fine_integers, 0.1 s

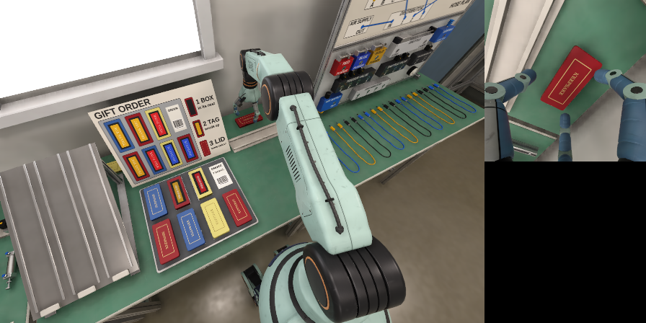R 645 -186 878, -1 0 -100, 100 2 -1, 91, tips 0 -54 147, 46 27 147, -47 27 147. Base. Head -28 56. Camera 35 176 1516, 49 -26 -83, -47 -88 0
64531,-18572,87757,-21913,-22364,74,9133,0,-5368,14700,4635,2694,14676,-4664,2661,14661,0,0,0,-4898,9765

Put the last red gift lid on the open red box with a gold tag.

66643,-19140,86862,-22529,-21992,-20,9275,0,-5359,14699,4691,2715,14675,-4708,2672,14660,1,0,0,-4895,9766
